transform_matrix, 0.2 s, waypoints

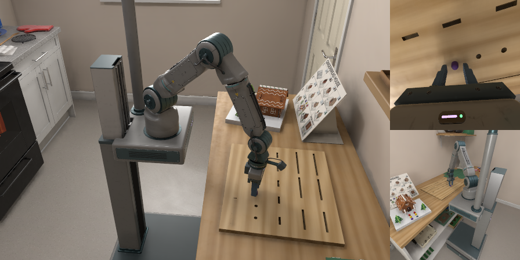R 461 -232 42, 0 0 -100, -23 -97 0, 38. Base. Camera 359 -1271 984, -10 83 -55, 99 11 -1
matrix: 0.973 -0.230 0.002 0.461 -0.230 -0.973 0.003 -0.232 0.002 -0.004 -1.000 0.042; gripper: 0.038
base: 0.000 0.000 0.000

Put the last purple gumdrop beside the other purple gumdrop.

matrix: 0.973 -0.230 0.007 0.462 -0.230 -0.973 0.003 -0.231 0.006 -0.004 -1.000 0.037
